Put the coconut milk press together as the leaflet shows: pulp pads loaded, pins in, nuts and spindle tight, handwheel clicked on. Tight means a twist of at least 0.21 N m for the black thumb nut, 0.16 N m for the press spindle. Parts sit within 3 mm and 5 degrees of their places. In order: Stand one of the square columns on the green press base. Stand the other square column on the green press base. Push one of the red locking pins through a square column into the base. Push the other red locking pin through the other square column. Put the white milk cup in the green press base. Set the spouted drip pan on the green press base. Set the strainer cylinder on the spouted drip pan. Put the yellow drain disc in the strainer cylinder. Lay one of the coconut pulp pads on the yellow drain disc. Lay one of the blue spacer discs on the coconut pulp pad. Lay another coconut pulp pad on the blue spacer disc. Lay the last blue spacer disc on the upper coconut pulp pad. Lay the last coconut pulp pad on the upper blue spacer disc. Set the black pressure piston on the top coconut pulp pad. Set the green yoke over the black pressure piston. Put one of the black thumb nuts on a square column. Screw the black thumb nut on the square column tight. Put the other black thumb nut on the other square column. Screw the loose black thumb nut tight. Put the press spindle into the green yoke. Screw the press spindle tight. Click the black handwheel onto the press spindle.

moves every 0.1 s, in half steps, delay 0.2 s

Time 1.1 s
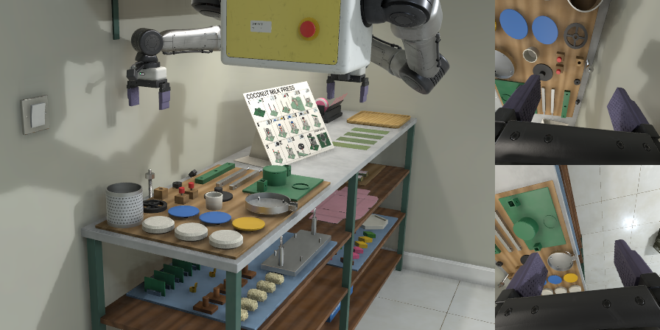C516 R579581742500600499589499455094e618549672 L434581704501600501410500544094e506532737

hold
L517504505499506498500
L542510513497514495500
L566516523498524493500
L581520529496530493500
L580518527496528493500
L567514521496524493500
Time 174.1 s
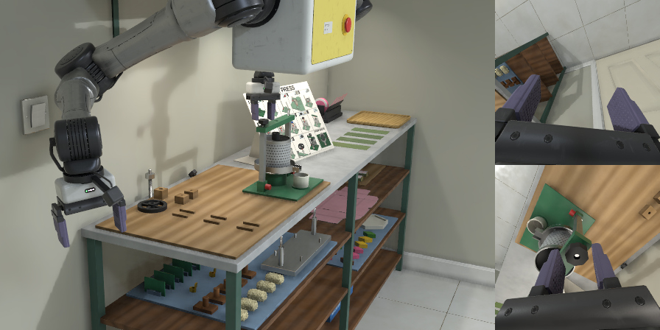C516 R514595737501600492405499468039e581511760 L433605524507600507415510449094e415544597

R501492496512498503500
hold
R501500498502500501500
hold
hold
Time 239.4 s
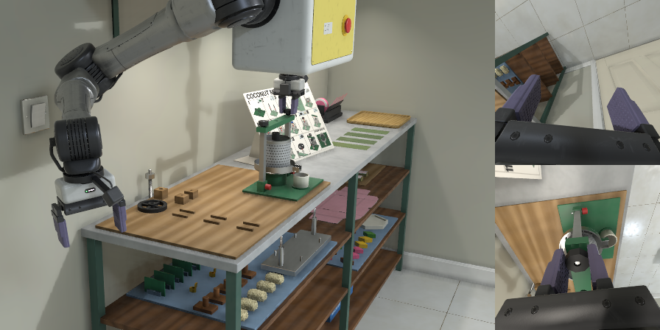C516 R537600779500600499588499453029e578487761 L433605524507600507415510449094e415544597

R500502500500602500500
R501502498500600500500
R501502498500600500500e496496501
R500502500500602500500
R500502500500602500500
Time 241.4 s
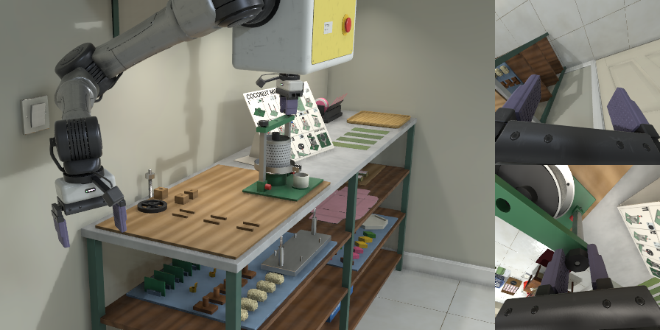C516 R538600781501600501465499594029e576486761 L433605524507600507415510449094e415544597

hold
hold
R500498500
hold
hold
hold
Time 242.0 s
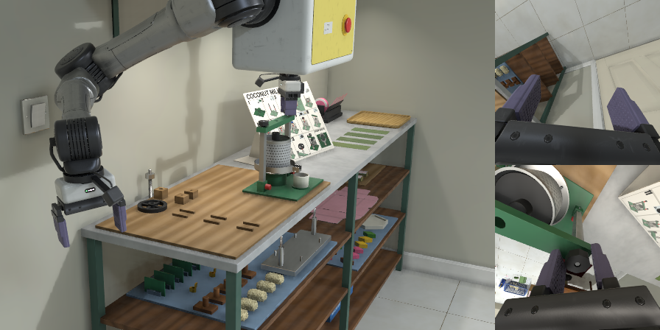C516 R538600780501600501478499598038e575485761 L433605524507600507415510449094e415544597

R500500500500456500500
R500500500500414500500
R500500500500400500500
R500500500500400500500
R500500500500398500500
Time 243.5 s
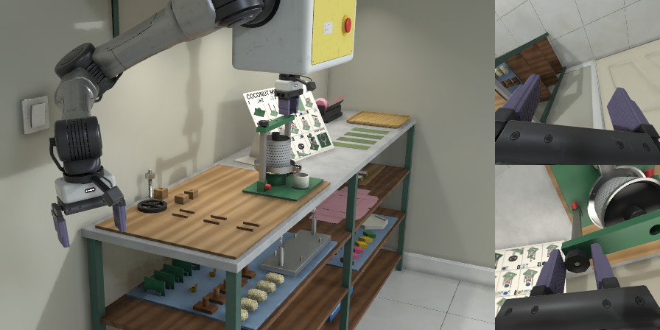C516 R536600780499600500447499415038e578487761 L433605524507600507415509449094e415544597

R500500500500398500500
R500500500500400500500
R500500500500400500500
R500500500500400500500
R500500500500406500500
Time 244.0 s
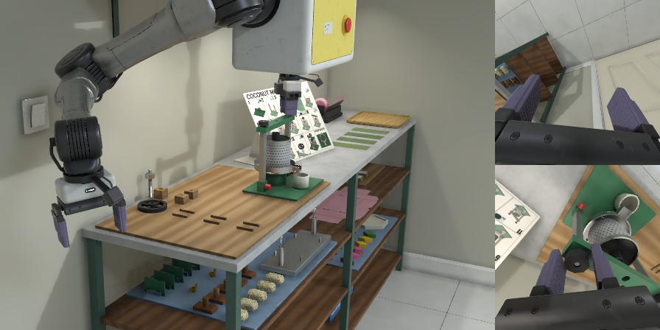C516 R536600779499600499539500408038e578487761 L433605524507600507415510449094e415544597

R500500500500436500500
R500500500498470499500
R500500500498490499500
R500498500500498500500
hold
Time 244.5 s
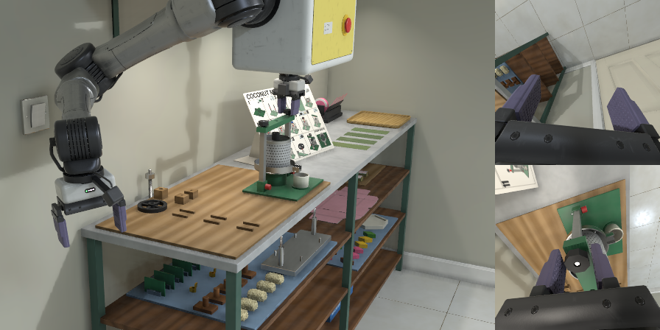C516 R537600778500600498584499446038e578487761 L433605524507600507415510449094e415544597

R500500500500500500483
hold
hold
hold
hold
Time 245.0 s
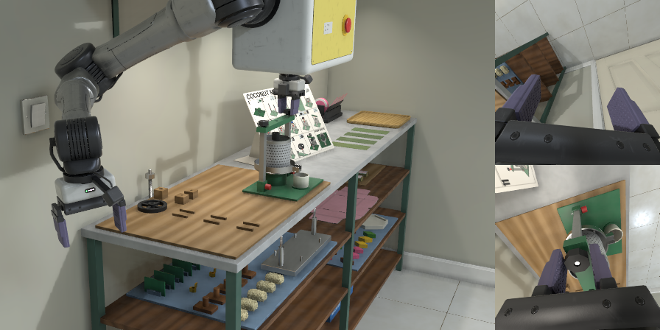C516 R537600778500600498585499447030e578487761 L433605524507600507415510449094e415544597

hold
R500500500500508500500
R500500500500544500500
R500500500500580500500
R500500500500598500500e496496501
R500500500500600500500
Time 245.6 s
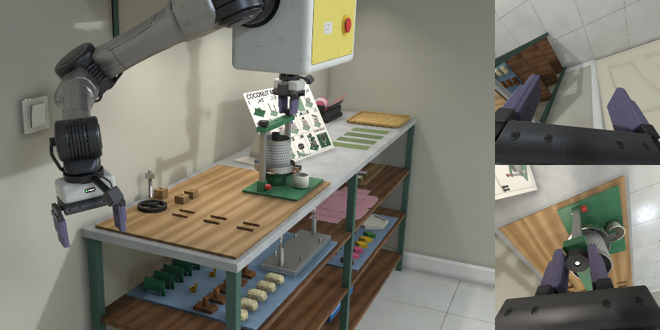C516 R536600778500600498576499435029e578487761 L433605524507600507415510449094e415544597

R500500500500600500500
R500500500500602500500
R500500500500602500500
R500500500500600500500
R500500500500600500500e496496501
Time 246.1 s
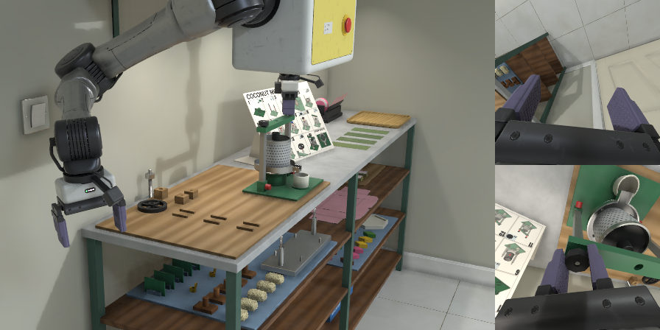C516 R536600779498600499491499400029e578487761 L433605524507600507415510449094e415544597

R500500500500602500500
R500500500500602500500
R501500498500602500500
R501500498500602500500e496496501
R500500500500600500500
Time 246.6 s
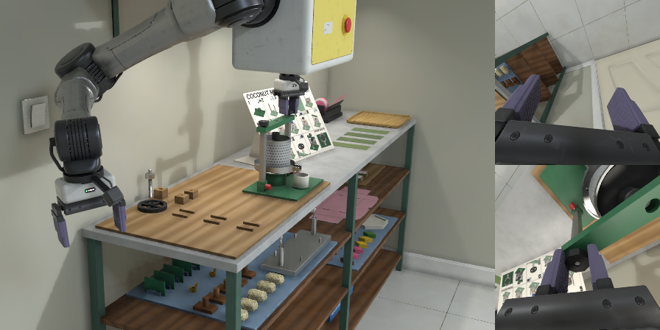C516 R536600780498600501413499451029e577487761 L433605524507600507415509449094e415544597

R500500500500600500500
R500500500500602500490
R500500500500602500500e496498501
R500500500500600500500
R500500500500600500500
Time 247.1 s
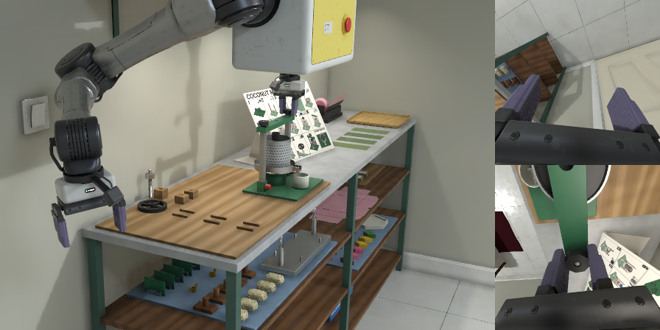C516 R537600781500600502410499544029e577486761 L433605524507600507415510449094e415544597

R500500500500596500514e496496501
R500500500498564499509
R500500500498530499500
R500500500500510500500
hold
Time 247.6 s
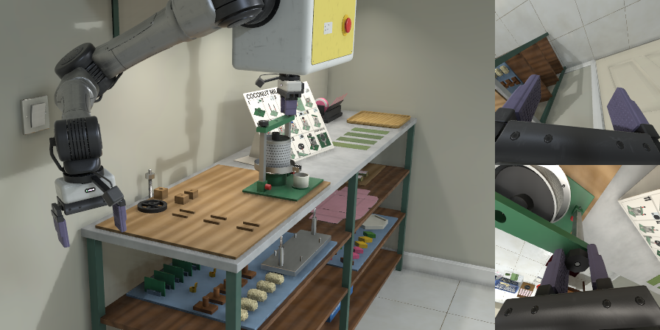C516 R538600780501600501474499596031e576486761 L433605524507600507415509449094e415544597

hold
hold
hold
hold
R500500500500458500500
R500500500500414500500
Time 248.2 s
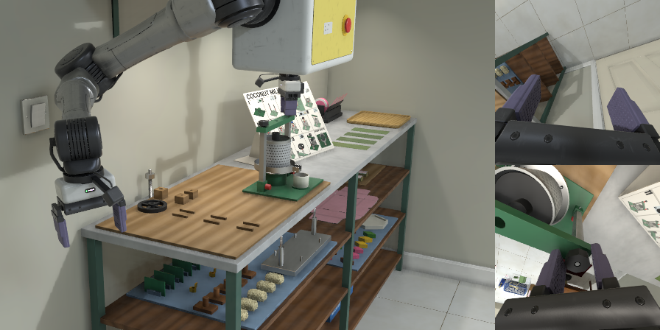C516 R538600780501600501478499598038e576486761 L433605524507600507415510449094e415544597

R500500500500400500500
R500500500500400500500
R500500500500398500500
R500500500500398500500e496496501
R500500500500400500500
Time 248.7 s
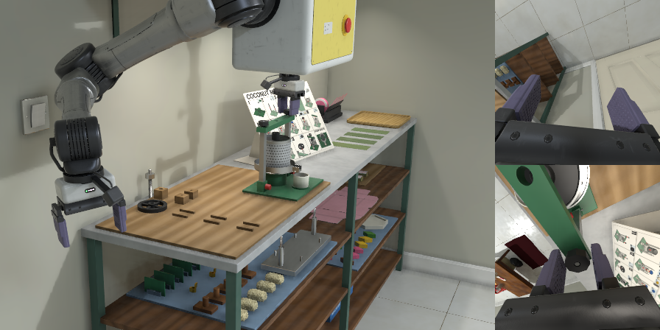C516 R537600781500600502420499560038e577487761 L433605524507600507415510449094e415544597

R500500500500400500500
R500500500500398500500
R500500500500400500500
R500500500500400500500
R502500501500398500500
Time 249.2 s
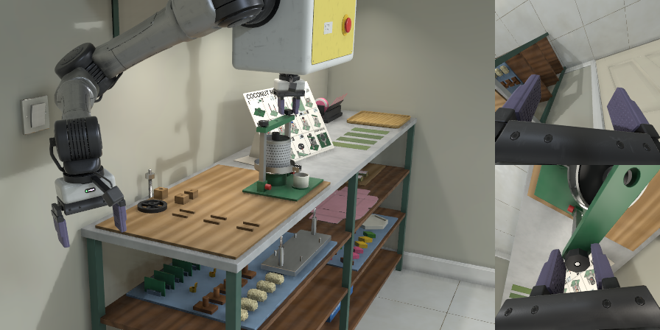C516 R536600781499600501405499468038e577487761 L433605524507600507415510449094e415544597

R500500500500398500500
R498500499500400500500
R500500500500400500500e496498501
R500500500500398500500
R500500500500398500500
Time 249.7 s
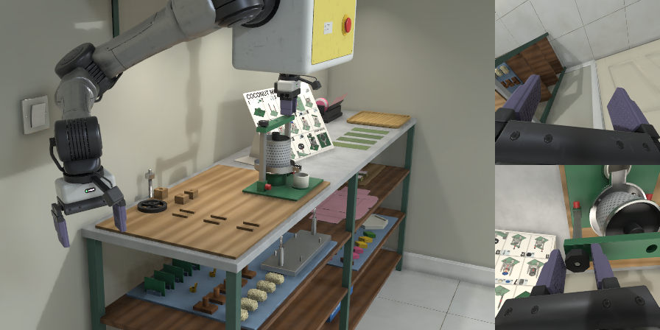C516 R536600779499600500473499404038e578487761 L433605524507600507415510449094e415544597

R500500500500400500500
R500500500500400500500
R500500500500406500500
R500500500500436500500
R500500500500470500500
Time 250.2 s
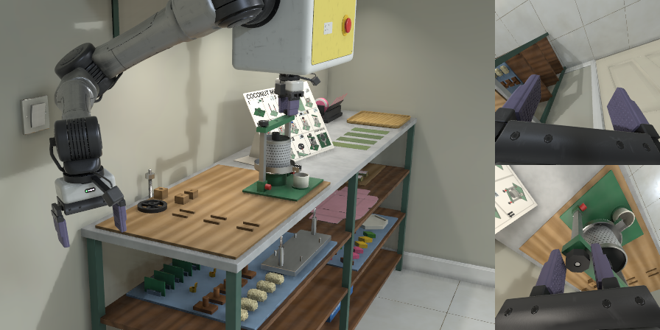C516 R536600779499600499564500423038e578487761 L433605524507600507415510449094e415544597

R500500500500490500500
hold
hold
R500500500500500500483
hold
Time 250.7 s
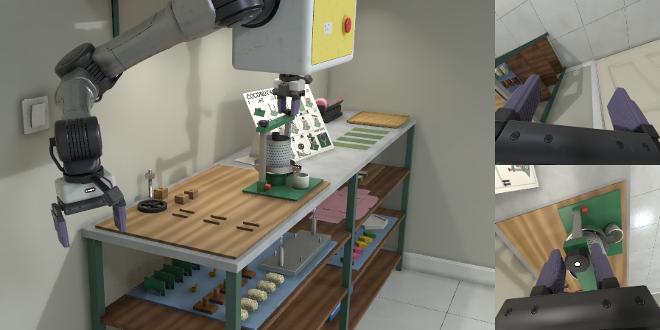C516 R537600779500600499585500447038e578488761 L433605524507600507415510449094e415544597

hold
hold
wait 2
R500500500500508500500
R500500500500544500500
R500500500500582500500e496496501
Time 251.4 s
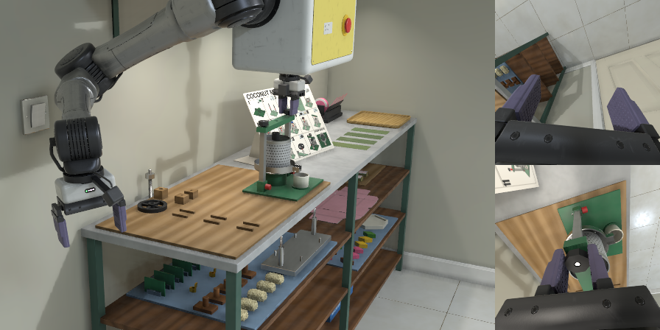C516 R537600779500600499584500446029e578488761 L433605524507600507415510449094e415544597

R500500500500598500500
R500500500500600500500
R500500500500600500500
R500500500500602500500
R500500500500602500500e496496501
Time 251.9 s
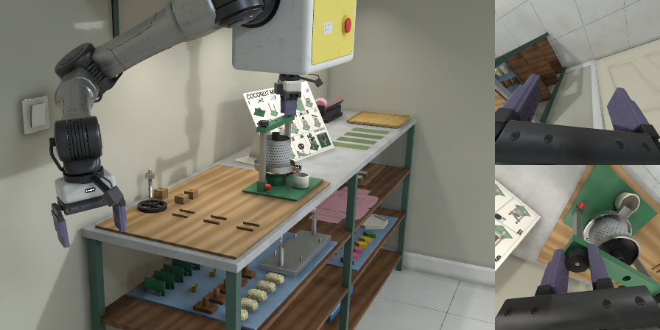C516 R536600779499600500520500402029e578487761 L433605524507600507415510449094e415544597

R500500500500600500500
R500500500500600500500
R500500500500602500500
R500500500500602500500
R500500500500600500500e496496501
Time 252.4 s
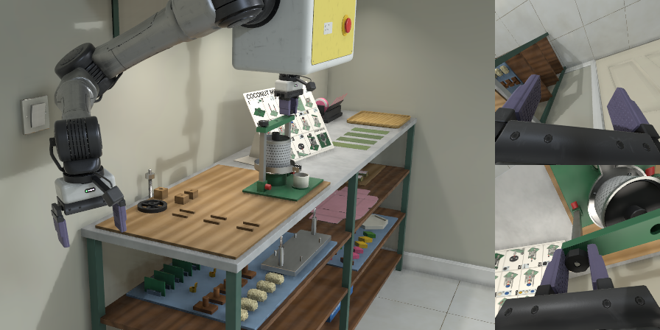C516 R536600780499600501431500428029e577487761 L433605524507600507415510449094e415544597

R500500500500600500500
R500500500500602500500
R500500500500602500500
R500500500500600500500
R500500500500600500500e496496501
